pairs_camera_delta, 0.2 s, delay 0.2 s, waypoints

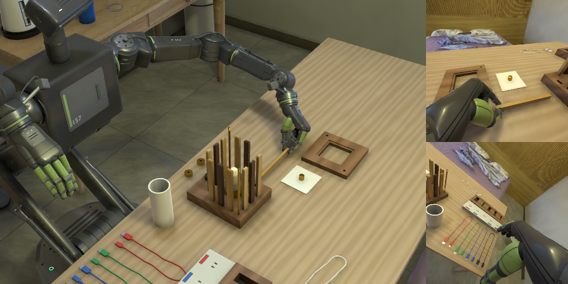R -353 79 1208, 3 77 64, 80 36 -47, 96, tips 15 -12 123, 21 106 124, 4 106 125, -13 107 122, -28 104 102. L 234 22 1696, -34 93 14, -80 -36 47, 0, tips 15 -38 123, 16 -56 124, 6 -45 63, -10 -42 56, -22 -42 51. Base. Camera 1128, -3 -77 -64

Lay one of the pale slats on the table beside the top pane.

R: position x=+0 y=+0 z=+0 | L: position x=+1 y=+4 z=+4 rotation rx=+0.4 ry=+0.3 rz=-0.3 thumb thumb_x=+3 thumb_y=-13 thumb_z=-5 index index_x=+2 index_y=+13 index_z=-5 middle middle_x=+0 middle_y=+0 middle_z=+0 ring ring_x=+1 ring_y=+1 ring_z=+1 little little_x=+1 little_y=+1 little_z=+0 | base forward=+0 left=+0 turn_left=+0.0
